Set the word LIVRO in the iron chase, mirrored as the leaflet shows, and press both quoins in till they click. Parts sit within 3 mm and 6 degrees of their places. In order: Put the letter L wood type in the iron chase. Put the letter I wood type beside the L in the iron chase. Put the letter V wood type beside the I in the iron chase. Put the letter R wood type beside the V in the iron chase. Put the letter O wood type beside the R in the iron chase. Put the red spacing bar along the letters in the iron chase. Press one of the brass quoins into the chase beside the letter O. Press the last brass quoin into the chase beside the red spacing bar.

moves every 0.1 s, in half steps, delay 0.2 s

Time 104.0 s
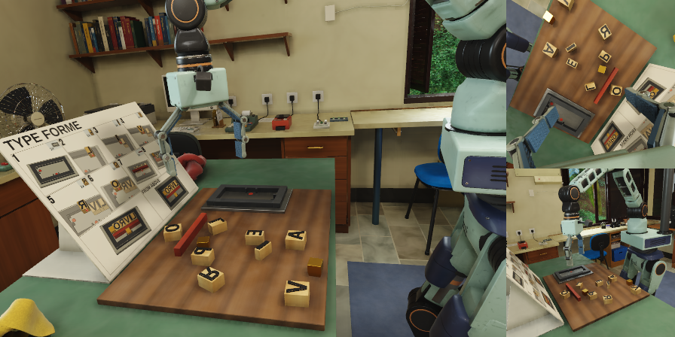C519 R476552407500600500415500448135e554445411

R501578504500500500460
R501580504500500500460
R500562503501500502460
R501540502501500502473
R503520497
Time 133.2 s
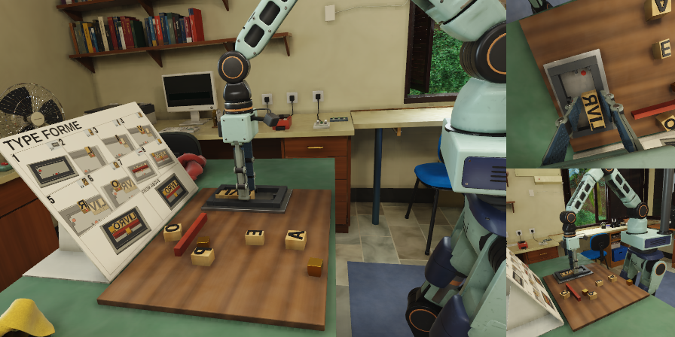C519 R491577439500600500473500404047e554447431

hold
R500494500
R500488500
R500480500501498502500
R497476497501494502500
R484480487500478500500
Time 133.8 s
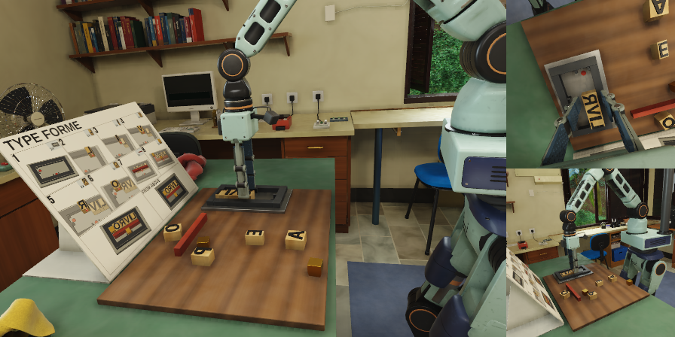C519 R491575438500600500474500404047e555446431

R468484478500456500500
R455492463500434497500
R444496453502422499500
R438500450500416500500
R438500450500414500500
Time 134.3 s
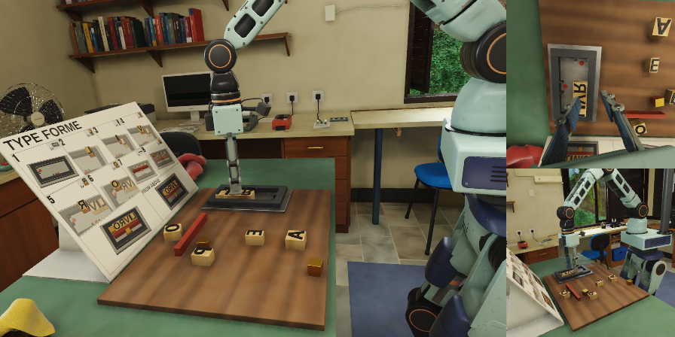C519 R482571432500600500513500401047e554447431

R438502453498414501500
R435502453498412501500
R437502454498412501500
R438502453500412503500
R440504454500416503500
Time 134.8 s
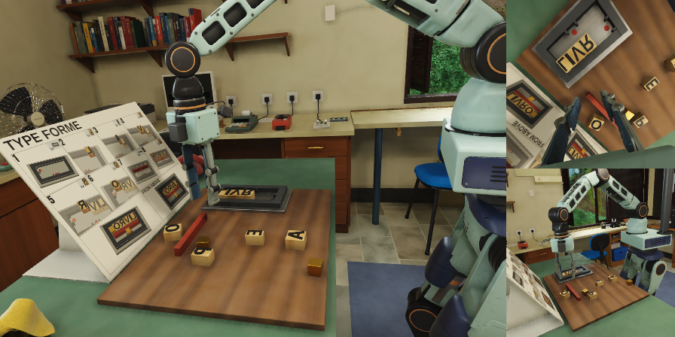C519 R464571418500600500581500441047e543459431

R445506458501422502500
R460510469500442500500
R475512480498462501500
R488510489500482503500
R496508495
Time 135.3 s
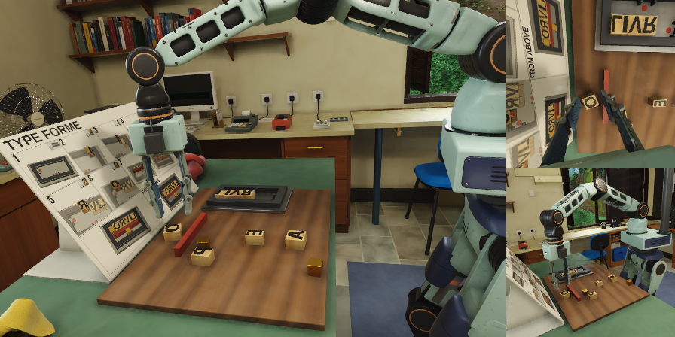C519 R451573407501600500600499505047e534476427

hold
R501504502500500500500
hold
hold
hold
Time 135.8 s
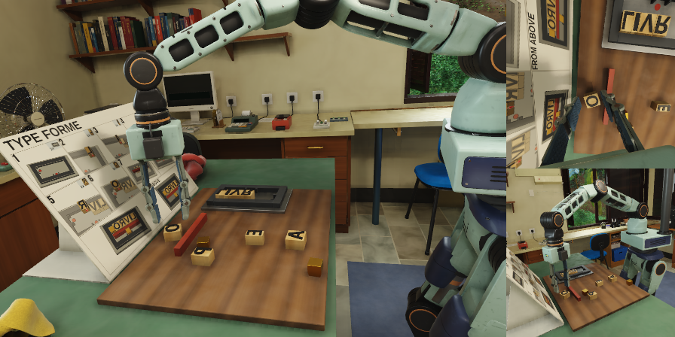C519 R450574406500600500600500510047e533478426

R497504500500496500496
R497510500500492500500
R499516498
R499516498500498500500
R499514498
R500512500
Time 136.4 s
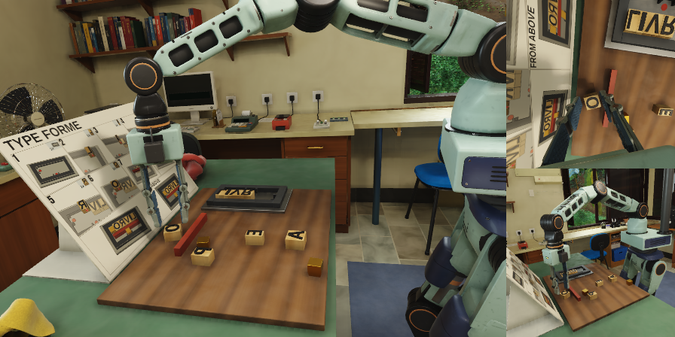C519 R449577406500600500599500513043e532479426

R498508501
R498506501
hold
hold
R500498500500500500481
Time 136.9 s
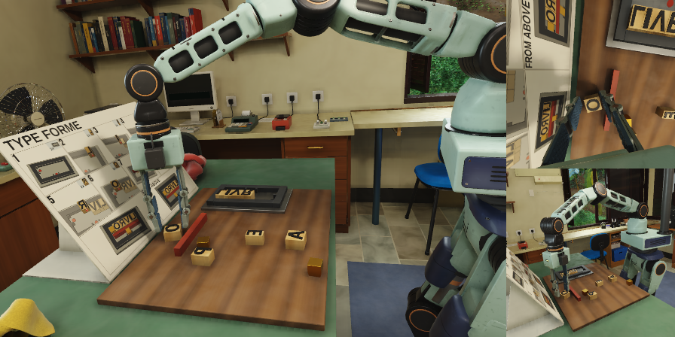C519 R449579406500600500599500514043e532481426

hold
R500500500
hold
hold
hold
R500488500
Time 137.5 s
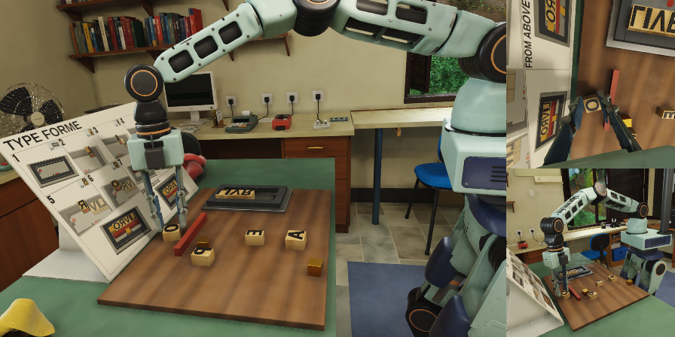C519 R449579406500600500599500514033e532481426

R502476499
R500462500
R503458503500502500500
R513460510500514500500
R528470518500532500500
R549482532500556500500
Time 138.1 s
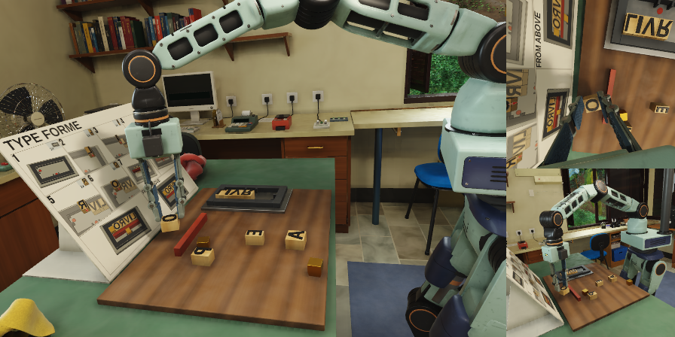C519 R449572406500600500599500513033e533477426

R568492542499576498500
R579498546499588498500
R584500546499594498500
R585500543500594497500
R585498543500594497500
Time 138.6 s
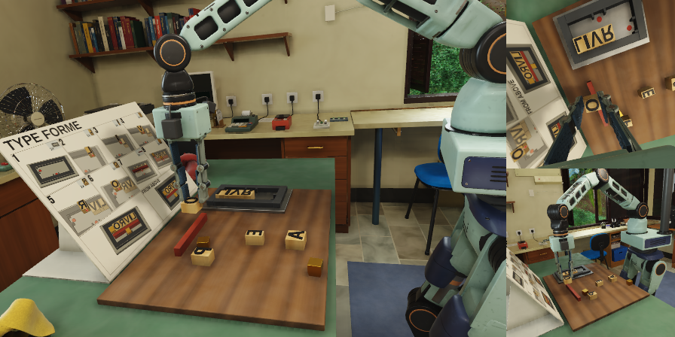C519 R464568416499600500591501458033e543459431

R584498546500594497500
R586500548499594498500
R582502546499590498500
R575504541500584497500
R557506530500564497500
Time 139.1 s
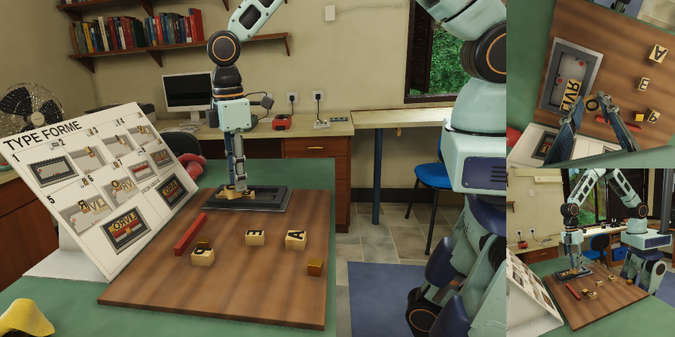C519 R488568429499600500524500403033e558443430

R537508521502540499500
R518508511502520499500
R505506503
hold
R498502501
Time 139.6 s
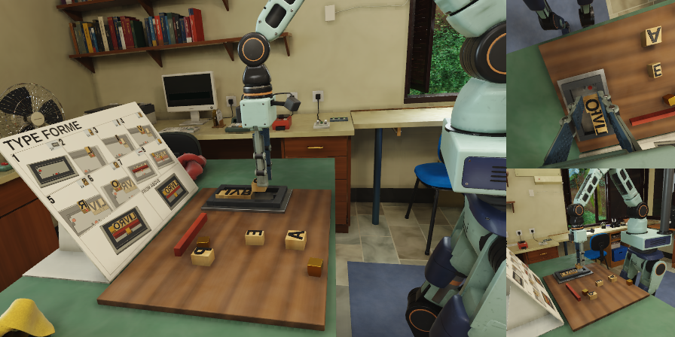C519 R502569436499600500473500404033e564438429

hold
hold
hold
R501506502
R501512502
R501520502
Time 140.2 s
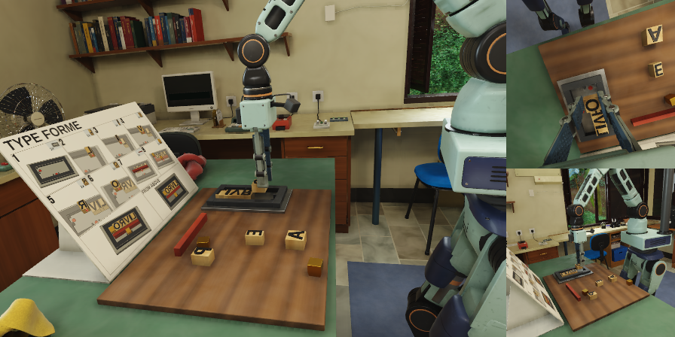C519 R502570436500600500473500404033e564438429

R500524500
R497524497
R495520497
R493512495
R495506497500500500515
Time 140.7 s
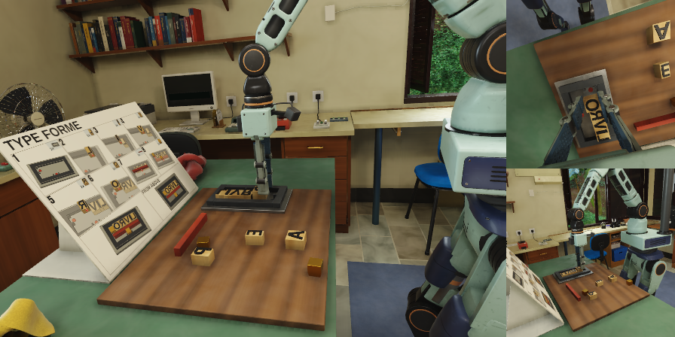C519 R502575437500600500473500404033e561440429

R496502498500500500514
hold
hold
hold
hold
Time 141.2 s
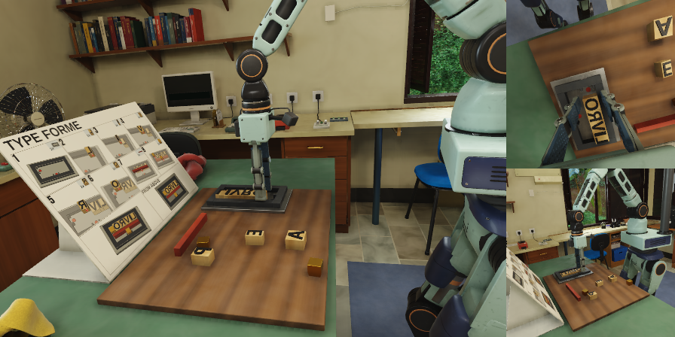C519 R501577436500600500473500404047e559442429

R500494500
R500488500
R499480498500498500500
R496476498500494500478
R482478492500478500500
R467484486500456500500e492508515
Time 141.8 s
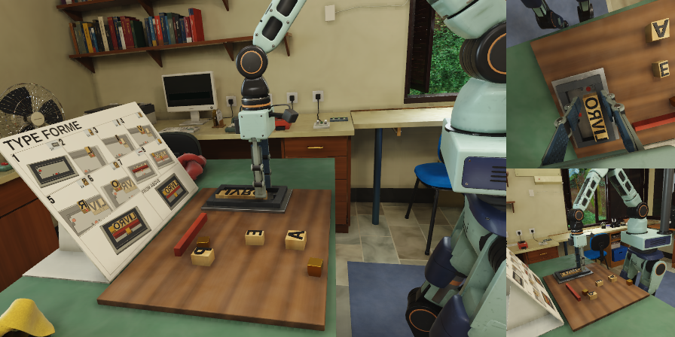C519 R501574436500600500474500403047e561441429

R450494479500436500500
R438498474500420500500
R436500471500414500500
R436500471500414500500
R433500471498412501500
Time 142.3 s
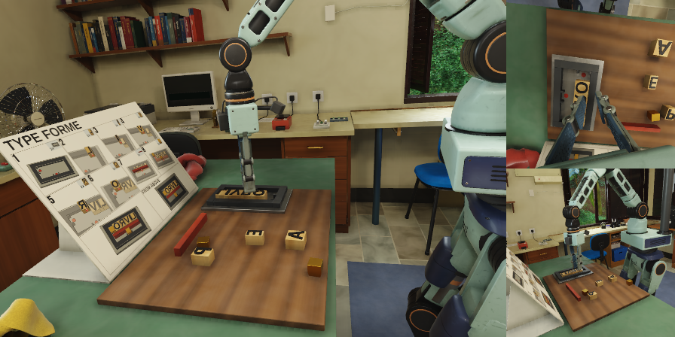C519 R490571431500600500520500402025e557444432

R433502471498412501500
R437506473501416502500
R440508473500422503500
R456512480498442501500
R472512489500462500500
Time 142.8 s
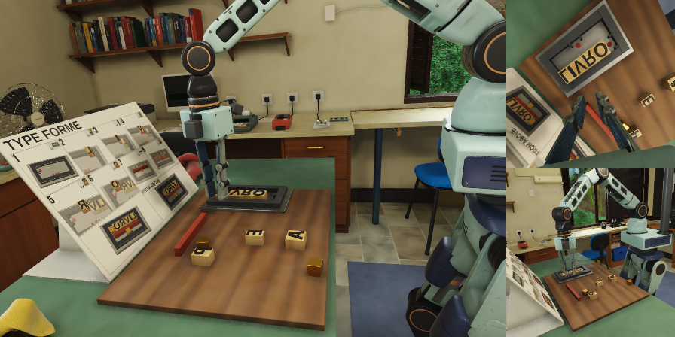C519 R471571423500600500585500448025e546457435

R488510495501482502500
R497508497
R502506499
hold
hold
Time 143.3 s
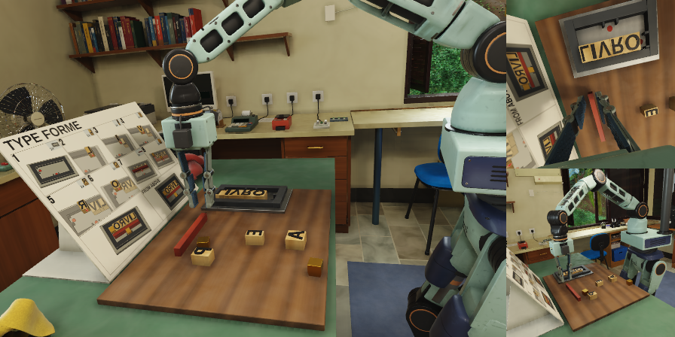C519 R464574419500600500597500477025e542464435

R498500501
hold
hold
R500510500
R499522498
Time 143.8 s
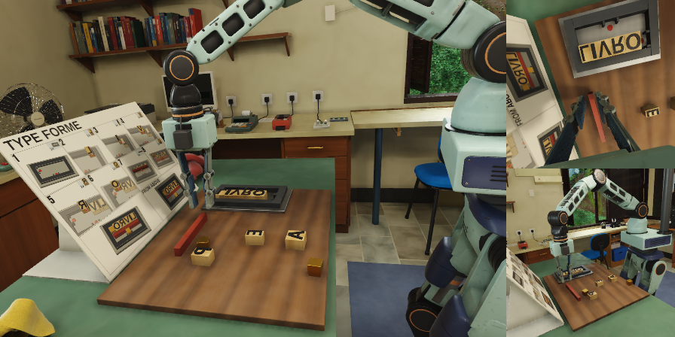C519 R464574419500600500597500477025e542464435

R499526498
R500522500
R500516500
R500510500
hold
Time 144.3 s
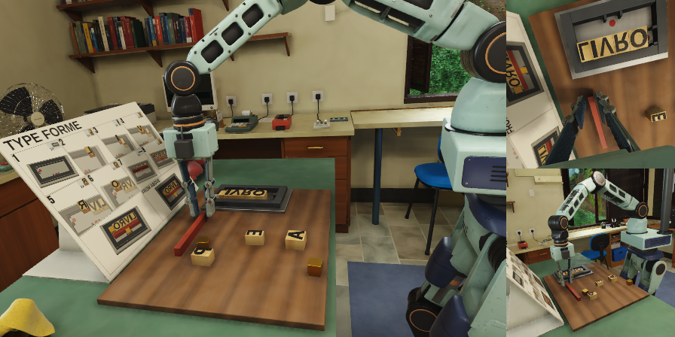C519 R464580419500600500597500477025e540466435

hold
R500500500498500501481
hold
R500500500500500500500
hold
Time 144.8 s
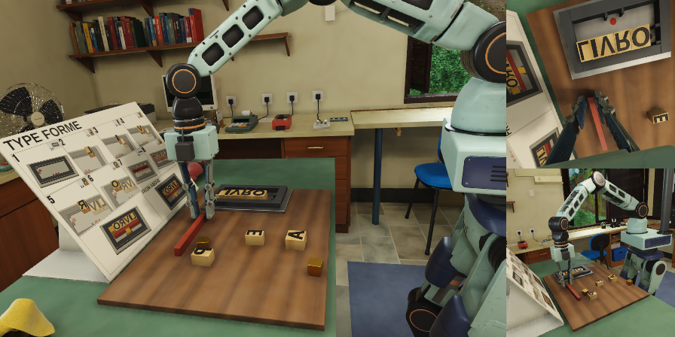C519 R464580419499600500597501477019e540467436

hold
hold
R500490500
R500476500
R501462502
R503456503500504500500
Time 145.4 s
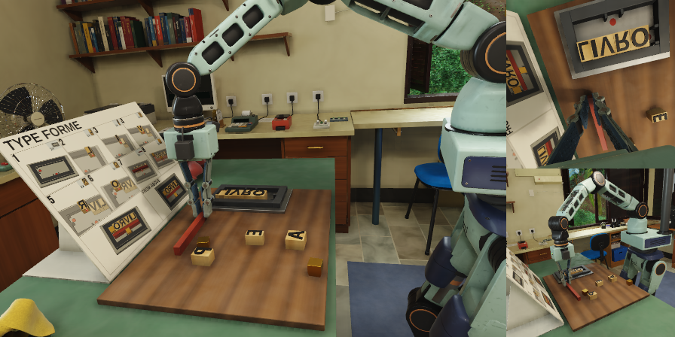C519 R464579419499600500597501477012e540466436

R514462507499516498500
R529470512499530498500
R551484525500554500500
R570492535500576500500
R581496541499588498500
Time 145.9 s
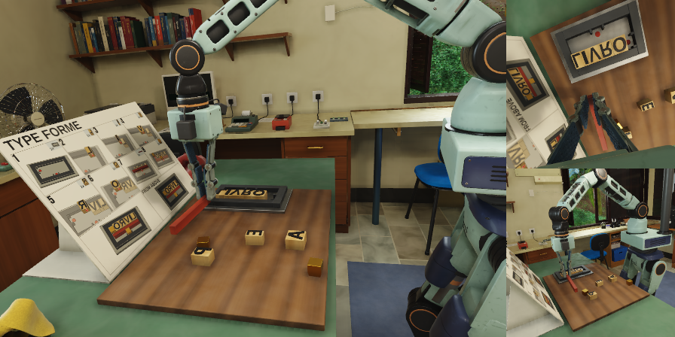C519 R468570421499600500592501461012e545459436

R583496542500592497500
R588500543500594497500
R589502542500592497500
R583502542499588498500
R576502540500584500500
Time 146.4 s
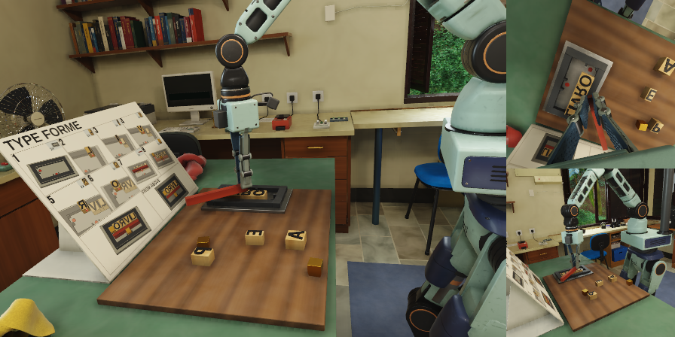C519 R491569434499600500532501405012e558444434

R557506530500564497500
R537508516500538497500
R519508507500520497500
R507506502
R502504499
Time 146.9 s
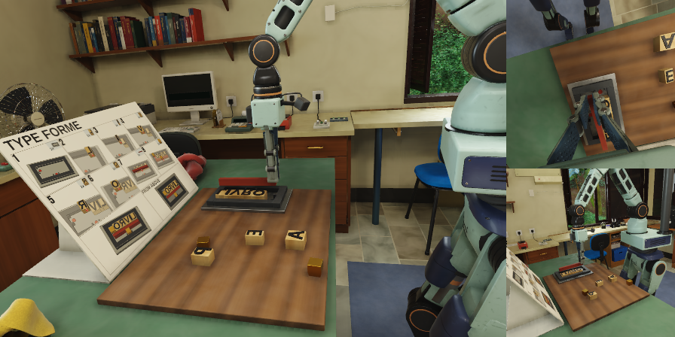C519 R508570441500600500474500403012e567436432

hold
hold
hold
R500504500500500497500
R498508501499500493500
R497512500498500491500
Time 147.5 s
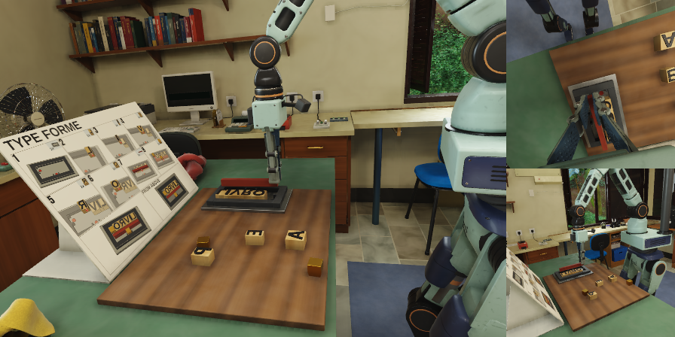C519 R508571441500600500473500404012e567436432

R496514501498500491500
R497512500
R496508501
R493504501
R493504501
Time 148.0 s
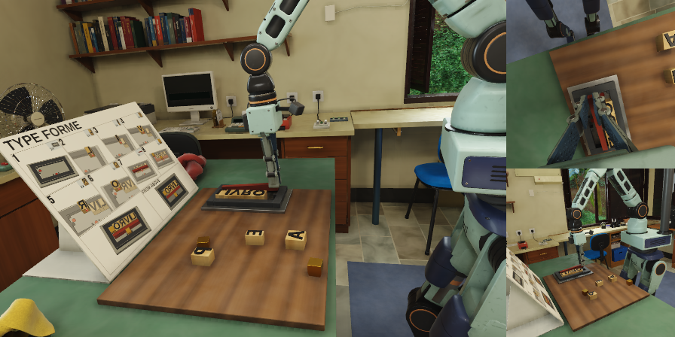C519 R508574441507600499473501404012e562440433

R497508500500500506500
R499512498501500510500
R500512497502500509500
R502510496502498506500
R500508494
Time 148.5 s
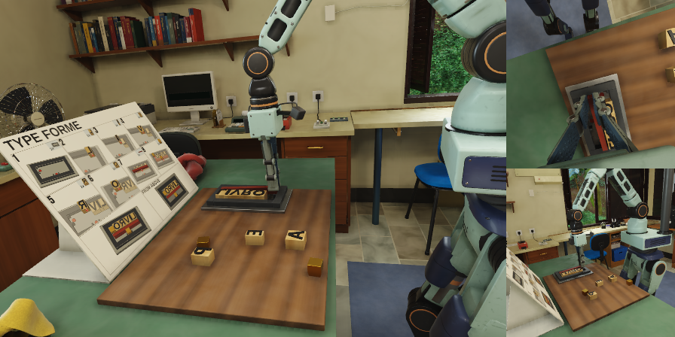C519 R507576441503600499473500404012e562440433

R499508493500500500514
R499504496500500500500
hold
hold
hold
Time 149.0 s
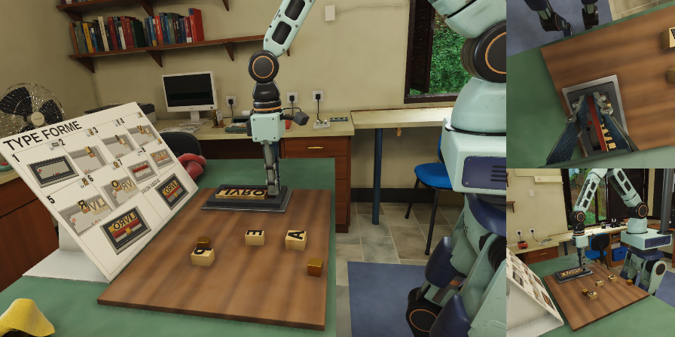C519 R507578440501600500474501404023e562440432

hold
R501496502
R503486500
R502476496
R501474489500500500509
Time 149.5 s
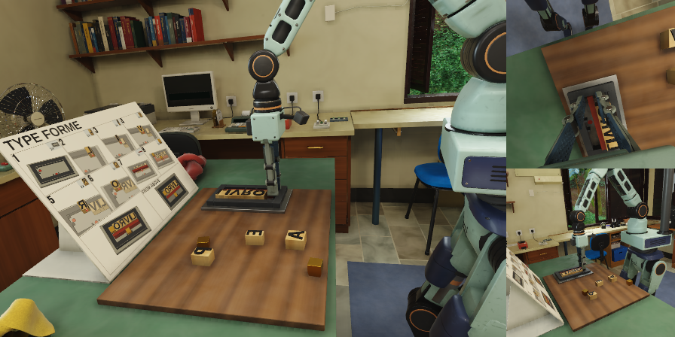C519 R507577440501600500474501403026e562440432

R505476469500502500500
R511484443
R515490413500504500500
R518494392500504500500
R523498383500504500500
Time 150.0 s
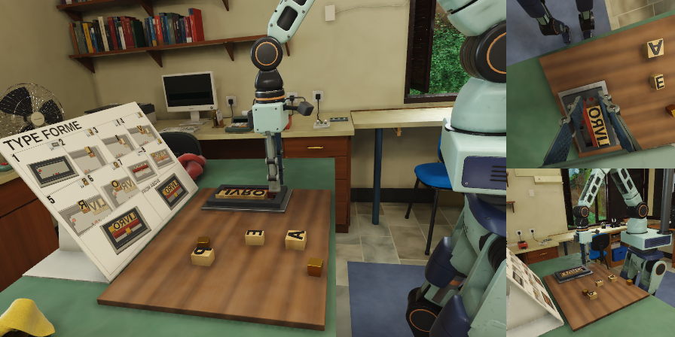C519 R509571431500600500473500404035e566436428

R524500384500504500500
R520498385500504500500
R519498384500506500500
R519500384
R521502387497504500500
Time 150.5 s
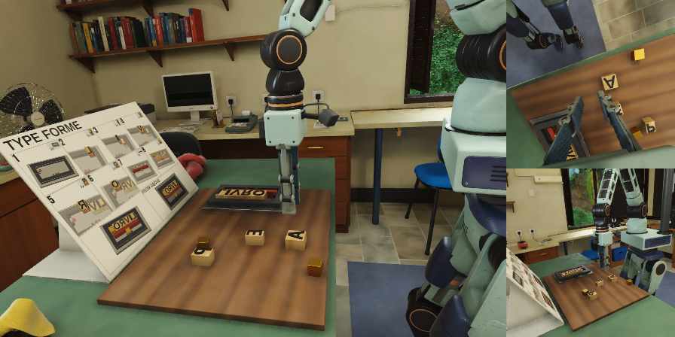C519 R515571399500600501468501405035e569433413

R521506392497504500500
R519510399498504501500
R513512423500504500500
R509512452
R503510479
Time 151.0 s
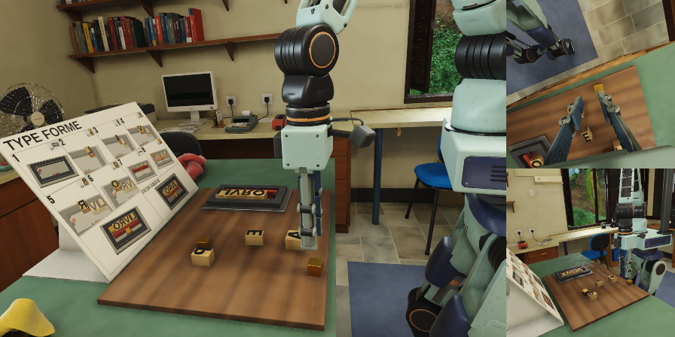C519 R520572370500600501465501406035e569435399

R502508493
R500504500
hold
hold
hold
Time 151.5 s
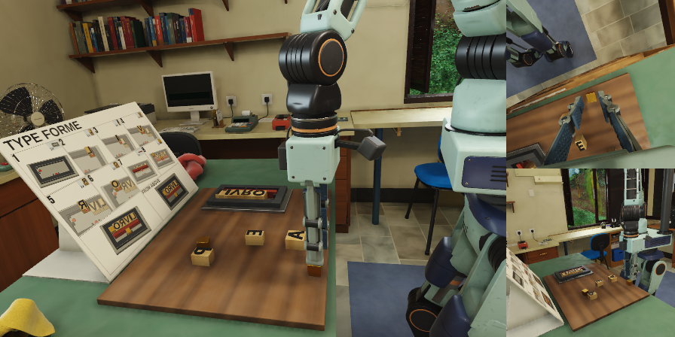C519 R521574366500600501464501407035e568437395

R499510498
R497518500500502500500
R497520500
R500518500
R500512500
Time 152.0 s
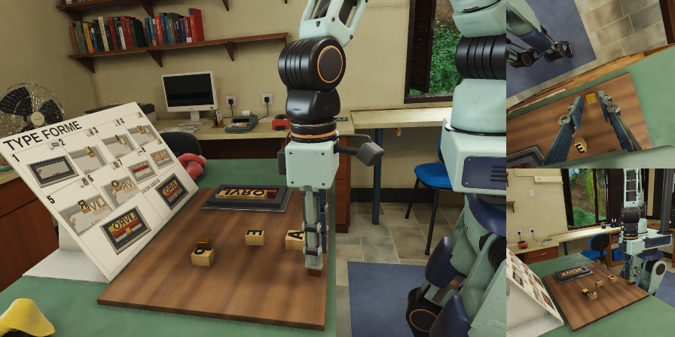C519 R520577366500600501463501407035e566438395

R500506500
hold
R500502500
R500502500500500500477
hold
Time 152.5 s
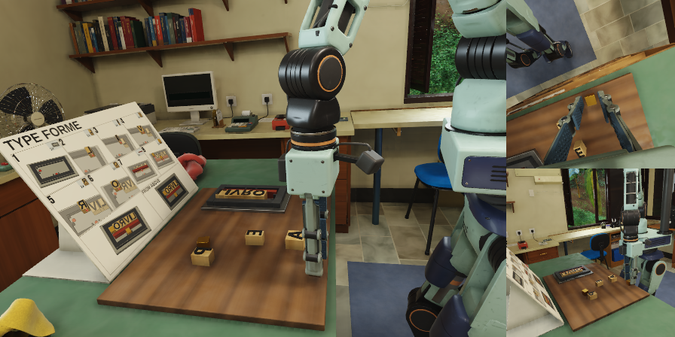C519 R520579366500600501463501407035e565439394

hold
hold
hold
hold
R501488502
R500476500
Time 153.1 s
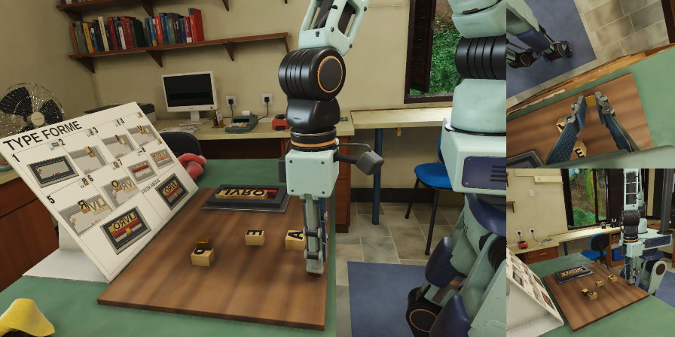C519 R520579366500600501463501407022e565440394

R500464500
R498458501
R497462518
R493470538500498500500
R485484568500496500500
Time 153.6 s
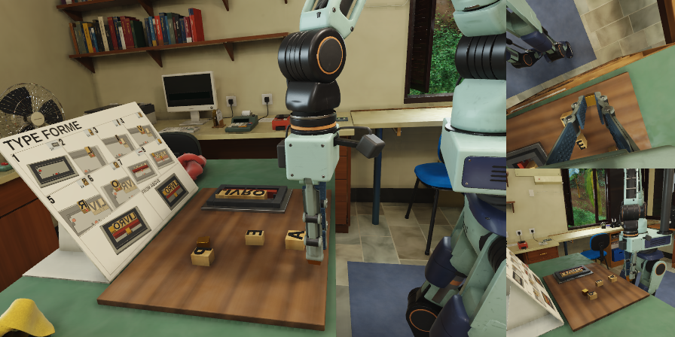C519 R520572366500600501463501407021e569436396

R480492594500496500500
R475496606500496500500
R473498610500494500500
R472498614500494500500
R473500616502496499500
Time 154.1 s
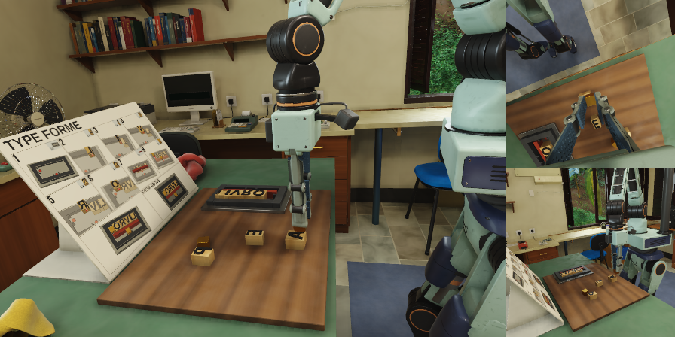C519 R516568386500600500466500406021e571433406

R476500613503496500500
R477500612501494502500
R481500606501494502500
R481504601e489512552
R483508575502498499500e488512542
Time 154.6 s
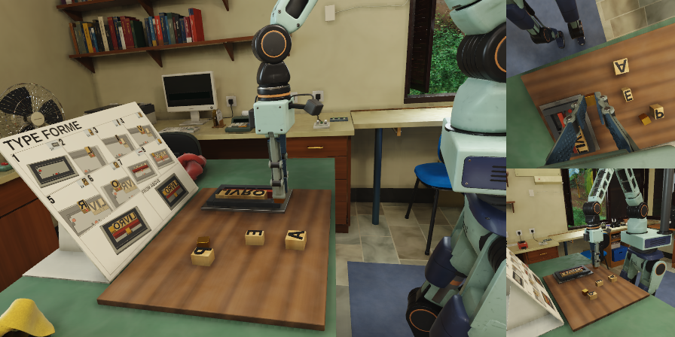C519 R509568417500600500471500404021e569433420

R488508547500498500500e488510523
R494506524
R499504508
R500504503
hold
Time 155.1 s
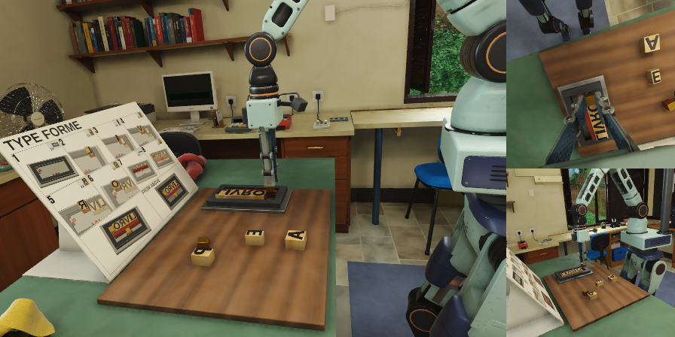C519 R506570434500600500473500404021e566436429

hold
hold
R500506500
R500512503
R500516503
R497518503
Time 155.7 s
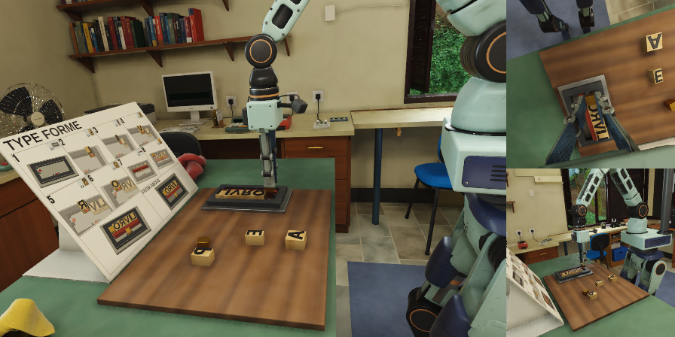C519 R506571435500600500473500404021e565437429

R497520500
R500522500
hold
R501504502
hold
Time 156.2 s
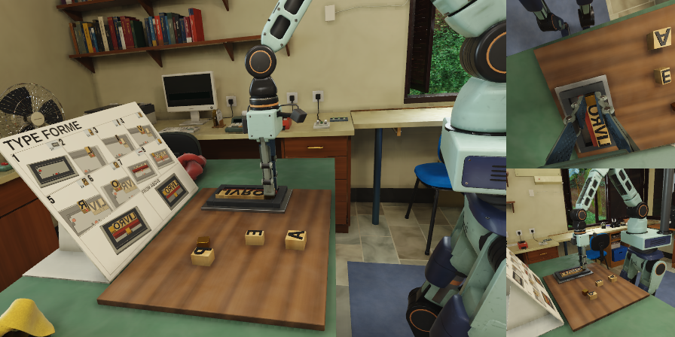C519 R505576435500600500473500404021e562439430

hold
R500500500500500500514
R500500500500498500506
hold
R500500500
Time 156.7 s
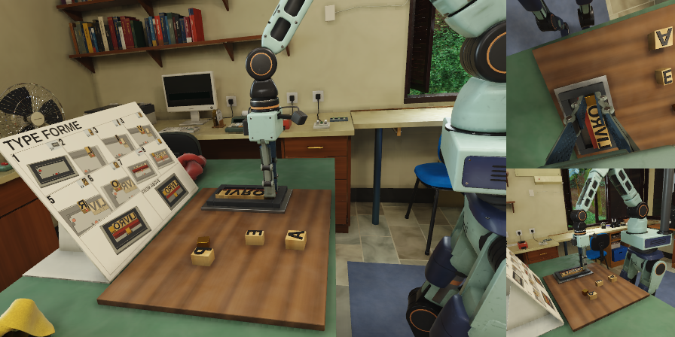C519 R505576435500600500473500404024e562439430

R500494500
R502482499
R503478497500500500481
hold
hold
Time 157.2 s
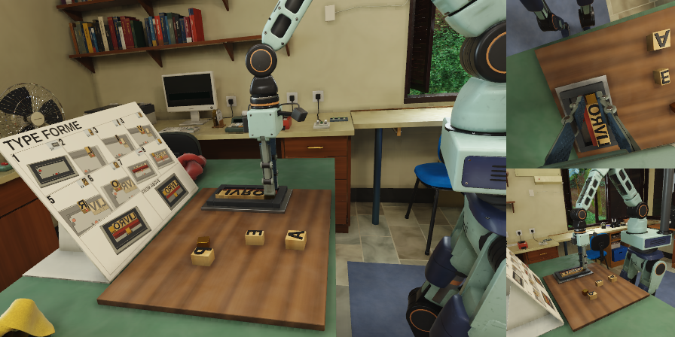C519 R505574435500600500474500403026e563438430

hold
R500506500
R500514500
R500518500
R498514501
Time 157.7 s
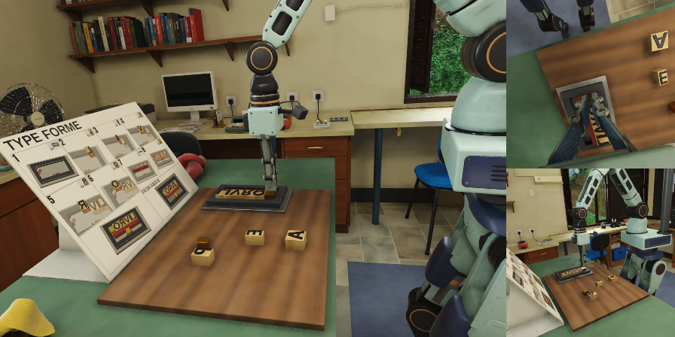C519 R506574435500600500474500403007e564438429

R498508501
R498508501
R498506501
R500500500
R500498500
